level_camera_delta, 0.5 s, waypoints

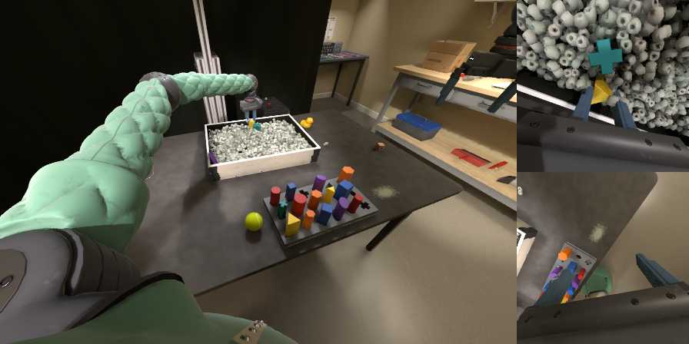R 592 194 493, 0 100 0, 91 0 -41, 110. L -47 482 982, 0 100 0, -89 0 -45, 33. Base. Head 24 42. Camera 593, 0 68 73, 100 0 0

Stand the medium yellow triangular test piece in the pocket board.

R500500500 L501488500500500500489 B500500500
